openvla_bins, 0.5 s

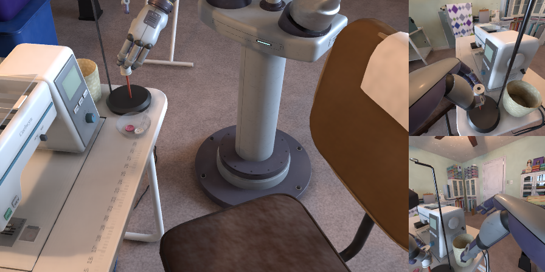R -273 -367 1144, -20 97 -13, -89 -23 -39, 106, tips 16 -12 136, 28 115 137, 6 116 138, -18 116 134. L -205 -201 1091, -50 61 62, 10 -67 74, 22, tips 17 -31 137, 24 -70 138, 5 -69 138, -13 -64 134. Camera 753, -1 -72 -69

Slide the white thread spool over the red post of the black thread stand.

128 128 128 128 128 128 255 128 128 128 128 128 128 128 128 128 128 128 128 128 132 132 128 128 128 17 128 128 128 128 128 128 128 128 128 128 128 128
